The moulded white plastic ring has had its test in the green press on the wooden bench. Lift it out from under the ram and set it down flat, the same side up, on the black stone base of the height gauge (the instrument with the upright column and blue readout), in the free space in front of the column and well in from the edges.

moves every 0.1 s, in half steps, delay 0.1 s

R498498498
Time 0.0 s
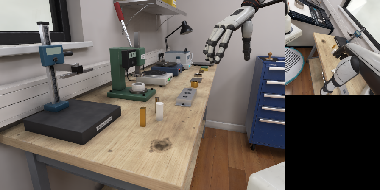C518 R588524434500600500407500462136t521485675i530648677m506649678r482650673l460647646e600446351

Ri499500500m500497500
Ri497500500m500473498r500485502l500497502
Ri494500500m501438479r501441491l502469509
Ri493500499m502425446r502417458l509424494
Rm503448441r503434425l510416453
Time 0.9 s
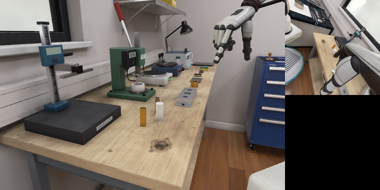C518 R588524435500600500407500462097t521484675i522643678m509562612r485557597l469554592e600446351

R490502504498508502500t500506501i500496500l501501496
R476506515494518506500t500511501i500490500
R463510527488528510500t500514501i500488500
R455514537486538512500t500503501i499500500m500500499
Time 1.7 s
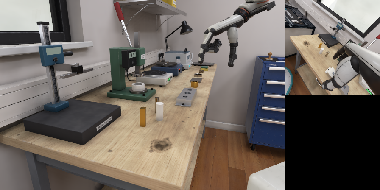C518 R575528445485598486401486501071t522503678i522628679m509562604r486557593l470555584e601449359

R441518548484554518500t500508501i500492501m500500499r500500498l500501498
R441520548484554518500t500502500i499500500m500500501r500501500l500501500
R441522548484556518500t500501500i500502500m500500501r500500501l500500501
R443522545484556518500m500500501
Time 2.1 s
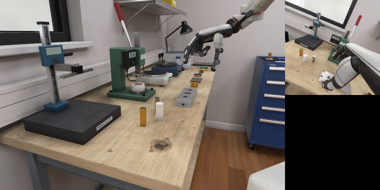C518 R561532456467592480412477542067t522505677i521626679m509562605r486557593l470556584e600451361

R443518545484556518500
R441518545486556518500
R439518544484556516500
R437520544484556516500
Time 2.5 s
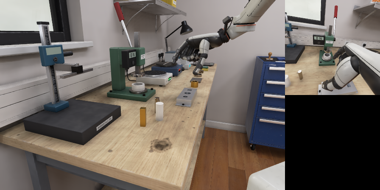C518 R547537467448584484440477576072t522503677i521630678m509562606r486557594l470555585e598450361

R437520542484556516500
R439522536484554516500
R441522531486550516500
R445526525488548514500
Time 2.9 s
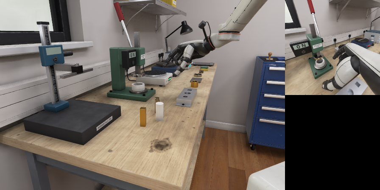C518 R531542479433574497482487597072t522503677i521630678m509562606r486557594l470555585e590450360

R452528519488542512500
R458526515488538510500
R466524513492530508500
R470524507494524506500
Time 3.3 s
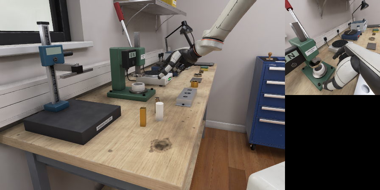C518 R521548484427568511512497599072t522503677i521630678m509562606r486557594l470555585e585451360

R472524505496516502500
R472520503
R480512501
R492504500
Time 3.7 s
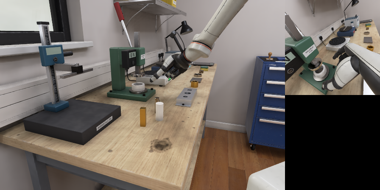C518 R516553486427567515521500598072t522503677i521630678m509562606r486557594l470555585e582452362

hold
R500496498500500500500
hold
hold
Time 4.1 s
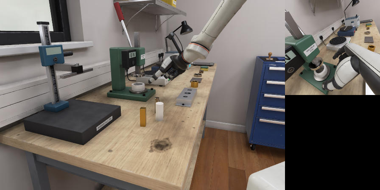C518 R515553486427567516521500598072t522503677i521630678m509562606r486557594l470555585e581453363

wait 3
R498498496
hold
hold
R498498498
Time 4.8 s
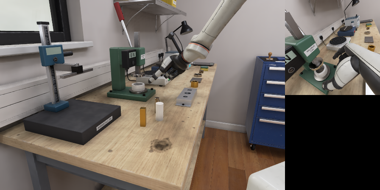C518 R515553486427567516521500598072t522503677i521630678m509562606r486557594l470555585e581453362

R486506504
R472516509
R460524515
R454526517
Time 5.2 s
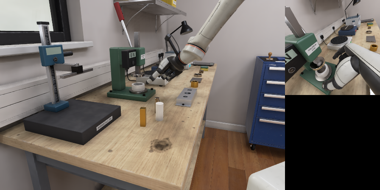C518 R511556487427567515521500598072t522503677i521630678m509562606r486557594l470555585e579454364

R454526513
R458524511
R464520509
R470516505
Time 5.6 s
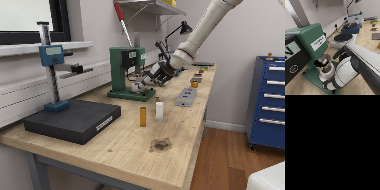C518 R501562491427567515520500598072t522503677i521630678m509562606r486557594l470555585e574460370

R478510503
R484508502
R492502500
hold
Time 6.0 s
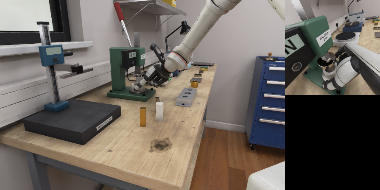C518 R496565492427567515521500598072t522503677i521630678m509562606r486557594l470555585e571463373

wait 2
Rt500501500i500499500
Rt500507500i500493500
Rt500510500i500489500
Rt500510500i500489500
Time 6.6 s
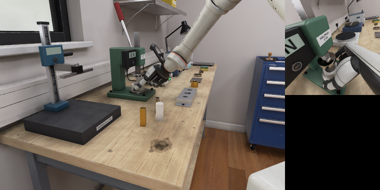C518 R496565492427567515521500598068t522505677i521628678m509562606r486557594l470555585e571463373

Rt500509500i500489500
Rt500509500i500489500
Rt500509500i500488500
Rt500509500i500495500
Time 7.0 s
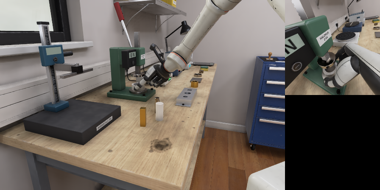C518 R496565492427567515521500598048t522518677i521612678m509562606r486557594l470555585e571463373

Rt500498500
Rt500504499i501493499m500500498r500500498l501500498
Rt500510498i501486497m500499495r500500496l501500496
Rt500516498i501484497r500500496
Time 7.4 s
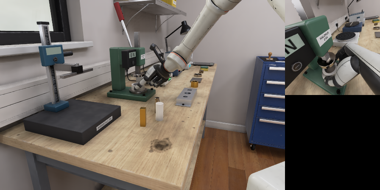C518 R496565492427567515521500598043t522520677i522607678m509562604r486557593l470555584e571463373

Rt501516498m500500495r500500496l501501496
Rt501519498i502484498m500500495r500500496l501501496
Rm500500496r500501496
Rt501518498m500500496r500501496l500501497
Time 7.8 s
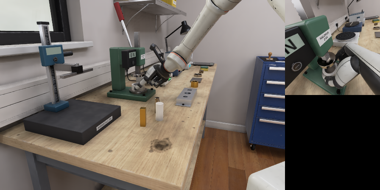C518 R496565492427567515521500598041t521521677i521606678m509561597r486557587l470557579e571463373

Rt501517498i501483497m500500496r500501496l500501497
R502496498m500500496r500501496l500501497
R508486494m500501496r499501497l500501497
R518476488
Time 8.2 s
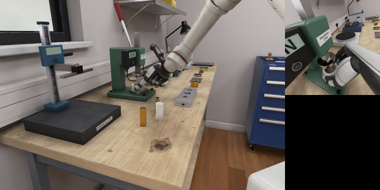C518 R496565492427567515521500598041t521521677i521607678m509561593r486558583l470558575e571463372

R537474481m500502498r499502498l500501498
R555478471
R563480456
R556480437m500501499r500502499
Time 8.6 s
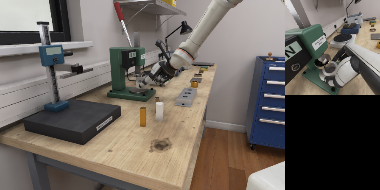C518 R504560488427567516521500598042t521521677i521607678m509563590r485560580l469559573e575458368

R516482418
R472484405
R443488400
R434488404
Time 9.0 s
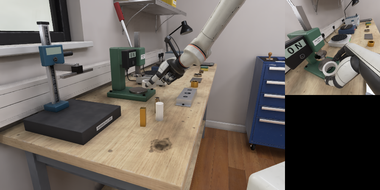C518 R509556472427567516522500598043t521521677i521607678m509564589r486561580l469559572e579449356

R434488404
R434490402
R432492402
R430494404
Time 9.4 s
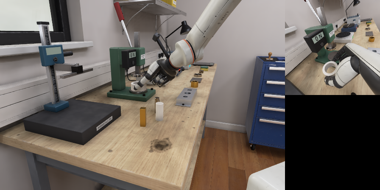C518 R496554452428567517522499598043t521521677i521606678m509564589r486561579l469559572e578445344

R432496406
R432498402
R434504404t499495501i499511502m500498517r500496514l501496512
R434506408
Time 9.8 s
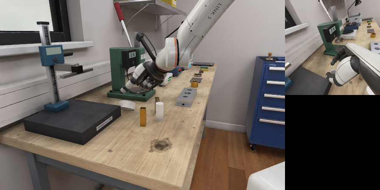C518 R482553432428567517522500598019t523537675i523590675m509564589r486561579l469559572e576442335

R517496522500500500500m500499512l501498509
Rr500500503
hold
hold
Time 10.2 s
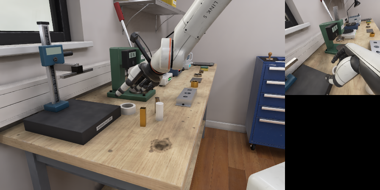C518 R481553430428567516522500598033t521529676i521605678m509562605r486557594l470555584e576442334

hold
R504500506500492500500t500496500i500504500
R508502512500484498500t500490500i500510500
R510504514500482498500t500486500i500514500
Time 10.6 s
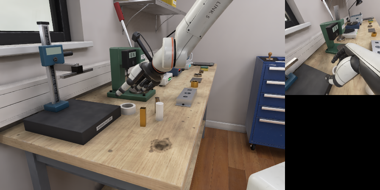C518 R481553430427567515520499598035t521528676i521606678m509562605r486557594l470555584e577442335

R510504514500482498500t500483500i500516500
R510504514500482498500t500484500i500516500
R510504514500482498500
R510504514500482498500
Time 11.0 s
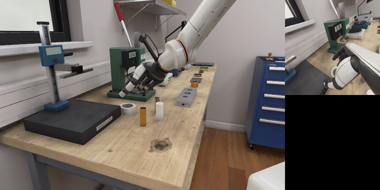C518 R482554433427568505506499600064t521508677i521626678m509562605r486557594l470555584e577443338

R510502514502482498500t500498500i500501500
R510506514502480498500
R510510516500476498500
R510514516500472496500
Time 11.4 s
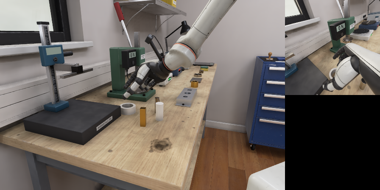C518 R484556436429570493489499599072t521502676i521631678m509562605r486557594l470555584e577445345

R510518518500466496500
R506520514500464496500
R502522510500466496500
R500526504500474498500
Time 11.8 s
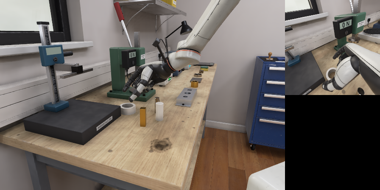C518 R486560439434572478467499595072t521502676i521631678m509562605r486557594l470555584e576449354

R500534500500480498500
R500542498500488498500
R500544498
R498540496
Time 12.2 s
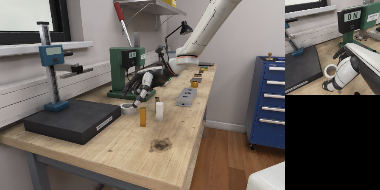C518 R486568439440573467452501588072t521502676i521631678m509562605r486557594l470555584e574454363

R498530498
R498518498
R500506500
R500500498
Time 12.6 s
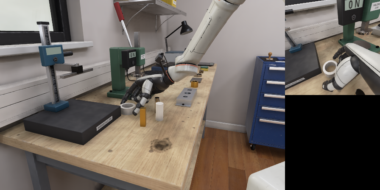C518 R486575439440573467452501588072t521502676i521631678m509562605r486557594l470555584e572457366

hold
Rt500501500i500499500
Rt500507500i500493500
Rt500512500i500488500
Rt500512500i500488500
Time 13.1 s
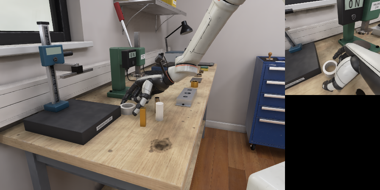C518 R485575439440573467453500588069t521504676i521628678m509562605r486557594l470555584e572457366

Rt500511500i500488500
Rt500510500i500488500
Rt500510500i500489500
Rt500509500i500495500
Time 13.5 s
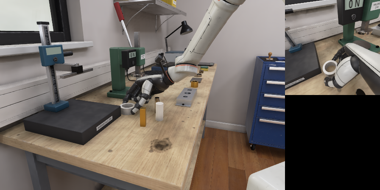C518 R485575439440573467453500588045t521520677i521611678m509562605r486557594l470555584e572457366

Rt500501500
Rt501506499i501490499m500500496r500500497l500501497
Rt501513498i502484497r500500496l501500496
Rt501515498i502484497m500500495r500500496l501501496
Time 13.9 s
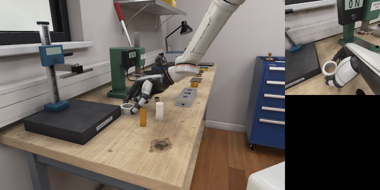C518 R486575439440573467453500588042t521521677i521608678m509562603r486557592l470556582e572457366

Rt501518498i502483498m500500495r500500496l501501496
Rr500500496
Rm500500496r500501496l500501497
Ri501483497m500500496r500501496l500501497
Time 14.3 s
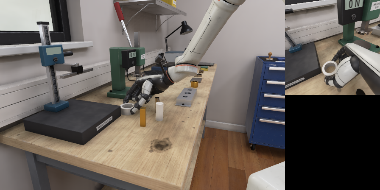C518 R486575439440573467453501588041t521522677i522607678m509562597r486557587l470557578e572457366

R500490498
R500476496m500500496r500501496l500501497
R500460496
R502450498m500501497r499501497l500501498
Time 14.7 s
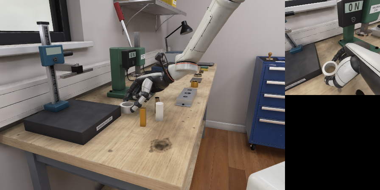C518 R485572439440573467453500588041t521522677i521607678m509562592r486558582l469558574e573456365

R502446498
R498450498m500502498r499502499l500501499
R486460490500502500500
R471472477500506500500
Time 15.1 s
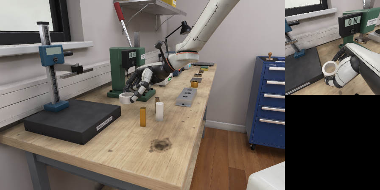C518 R485561439440573468453500588042t521522677i521607678m509564589r485560580l469560572e575452359

R453480461502508500500
R433484448502508500500
R421492442500508500500
R416500440500508500500
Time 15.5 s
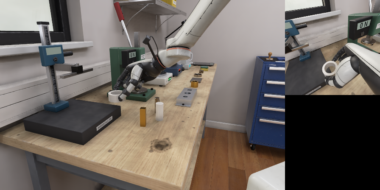C518 R473557430438573472459500591042t521522677i521607678m509564589r485560580l469560572e573449352

R418504440500510500500
R425506442500510502500
R435508448500508502500
R443510455500506500500
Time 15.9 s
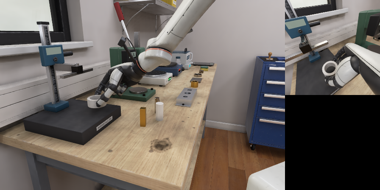C518 R454559417436573476466500594042t521522677i521607678m509564589r485560580l469560572e566449346

R457508465502506500500
R471506475
R482508484500502502500
R490508490
